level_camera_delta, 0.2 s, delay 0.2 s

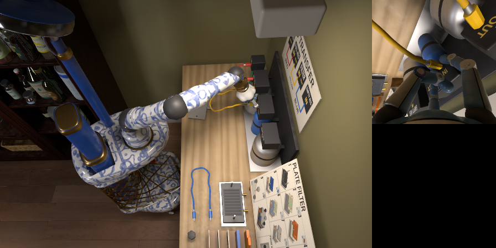R 244 1166 783, 39 92 1, 92 -39 3, 32, tips 0 27 99, 19 11 146, -19 11 146. Base. Camera 2154, -6 86 50, 100 7 0

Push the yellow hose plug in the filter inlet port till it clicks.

R487502500500502498502t500501502i500500501m499500500 B500500500
